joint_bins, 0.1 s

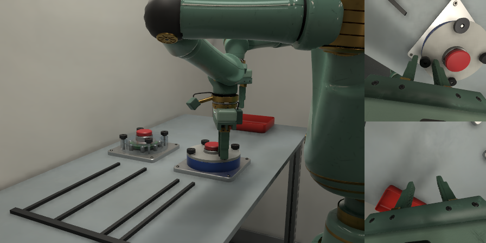R joints 91 50 -92 115 -129 103 73, 432 -214 947, 0 0 -100, 64 77 0, 50. L joints 102 26 -119 124 100 -78 149, 345 98 885, 0 1 -100, 48 -88 0, 33. Torso joints 328. Base. Camera 5 981 1195, 45 -86 -24, -89 -46 0

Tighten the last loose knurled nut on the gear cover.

128 128 128 128 128 128 128 117 128 128 128 128 128 128 128 0 128 128 128 128
